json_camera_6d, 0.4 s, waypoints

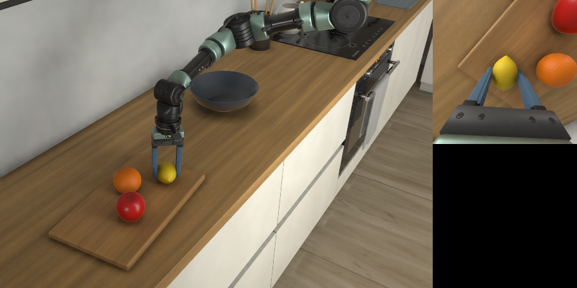R -139 80 1297, -8 87 49, -96 6 -26, 52. Camera 845, 0 -83 -56
{"arm": {"position": [-0.139, 0.080, 1.297], "rotation": [0.253, 0.491, -0.834, -0.964, 0.056, -0.260], "gripper": 0.052}}

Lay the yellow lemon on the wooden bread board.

{"arm": {"position": [-0.140, 0.082, 1.298], "rotation": [0.253, 0.491, -0.834, -0.964, 0.055, -0.261], "gripper": 0.047}}
